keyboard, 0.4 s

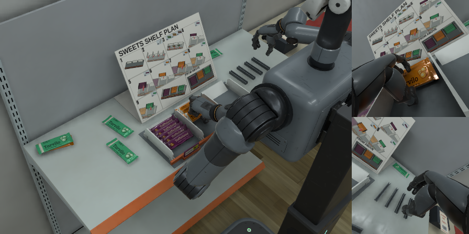R 396 1040 1382, 0 100 0, -66 0 75, 42, tips 17 17 124, 26 76 125, 6 76 125, -13 40 67. L 120 1172 1127, -25 91 32, 72 40 -57, 25, tips 16 -18 108, 26 -74 108, 6 -45 63, -13 -42 57. Base. Camera 1194, 2 73 69, 100 -3 0

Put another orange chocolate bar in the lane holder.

L> d3 s3 z2 thumb -2 8 2 index 0 -7 2
